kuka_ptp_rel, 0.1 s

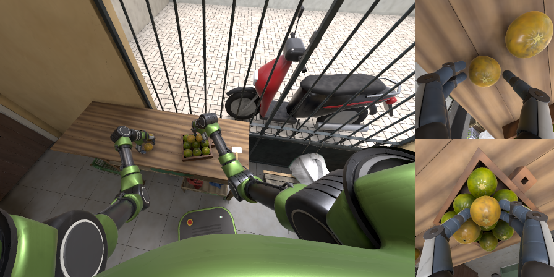R joints -17 17 88 18 -69 152, 601 -30 77, 0 0 -100, -72 -70 0, 48, tips 0 -32 145, 12 32 146, -12 33 146. L joints 18 18 78 37 -81 111, 604 318 30, 0 0 -100, 64 -77 0, 65, tips 0 41 146, 12 -41 147, -12 -40 146. Torso joints 633. Base. Camera 103 -9 845, 53 -8 -85, -15 -99 0

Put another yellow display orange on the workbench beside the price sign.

R: PTP_REL {A1 0.02, A2 0.12, A3 0.22, A4 -0.03, A5 -0.32, A6 0.09}
R: GRIP(32.3)
L: PTP_REL {A1 0.00, A2 -0.01, A3 0.58, A4 -0.05, A5 -0.45, A6 0.35}
L: GRIP(65.4)
